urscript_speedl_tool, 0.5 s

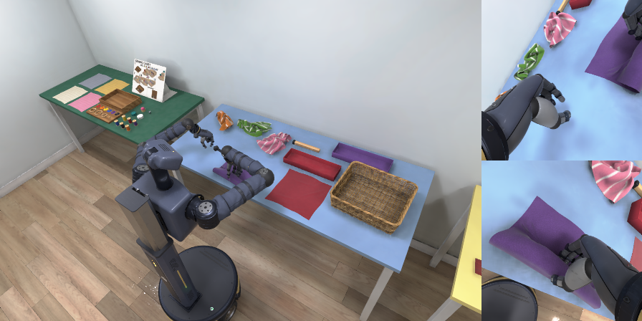R -189 1300 1254, -27 92 -27, 58 38 72, 26, tips 16 21 125, 21 62 126, 3 60 126, -12 58 121, -28 55 109. L -342 1234 1468, -8 100 -3, -92 -8 -39, 10, tips 15 -29 124, 15 -65 125, 6 -43 74, -10 -40 66, -21 -39 59. Base. Camera 1336, -7 69 72, 99 10 0

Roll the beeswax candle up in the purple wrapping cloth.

speedl(in_tool([-0.002, 0.006, 0.018, 0.38, 0.02, -0.01]), a=5) # right
rq_move(226) # right
set_thumb([0.000, 0.000, 0.000]) # right
set_index([0.000, 0.000, 0.000]) # right
set_middle([0.000, 0.000, 0.000]) # right
set_ring([0.000, 0.000, 0.000]) # right
set_little([0.000, 0.000, 0.000]) # right
speedl(in_tool([0.000, 0.000, 0.000, 0.00, 0.00, 0.00]), a=5) # left
rq_move(227) # left
set_thumb([0.000, 0.000, 0.000]) # left
set_index([0.000, 0.000, 0.000]) # left
set_middle([0.000, 0.000, 0.000]) # left
set_ring([0.000, 0.000, 0.000]) # left
set_little([0.000, 0.000, 0.000]) # left
set_base([0.000, 0.000, 0.000])
